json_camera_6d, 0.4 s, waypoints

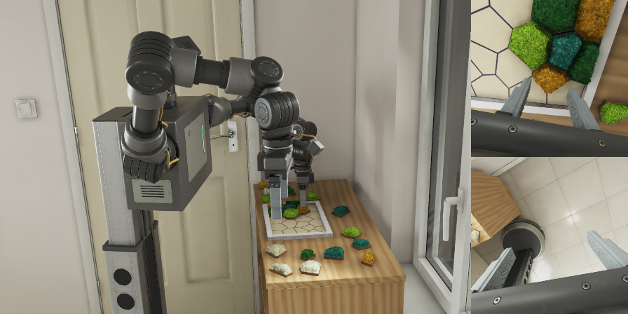R 98 100 1205, 5 95 30, -20 30 -93, 110. L 272 175 2194, 6 95 30, 9 -30 95, 54. Base. Camera 895, -5 -95 -30
{"right": {"position": [0.098, 0.100, 1.205], "rotation": [0.978, 0.009, -0.207, -0.200, 0.304, -0.931], "gripper": 0.110}, "left": {"position": [0.272, 0.175, 2.194], "rotation": [-0.994, 0.028, 0.104, 0.091, -0.302, 0.949], "gripper": 0.054}, "base": [0.000, 0.000, 0.000]}

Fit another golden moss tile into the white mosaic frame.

{"right": {"position": [0.099, 0.101, 1.204], "rotation": [0.978, 0.009, -0.208, -0.201, 0.304, -0.931], "gripper": 0.110}, "left": {"position": [0.295, 0.172, 2.126], "rotation": [-0.970, -0.016, 0.241, 0.234, -0.302, 0.924], "gripper": 0.054}, "base": [0.000, 0.000, -0.001]}
